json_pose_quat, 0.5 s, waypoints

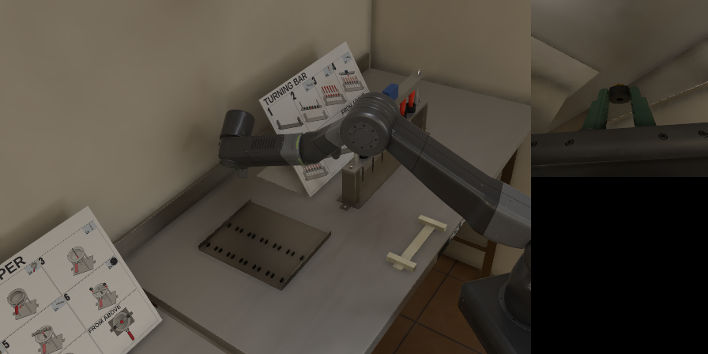R 659 539 71, 52 -5 -85, 5 100 -3, 27. Base. Camera -615 655 962, 80 -11 -59, -20 -98 -9
{"arm": {"position": [0.659, 0.539, 0.071], "rotation": [0.273, 0.019, 0.962, -0.020], "gripper": 0.027}, "base": [0.000, 0.000, 0.000]}

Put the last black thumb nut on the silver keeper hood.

{"arm": {"position": [0.554, 0.446, 0.181], "rotation": [0.198, -0.112, 0.974, -0.014], "gripper": 0.017}}
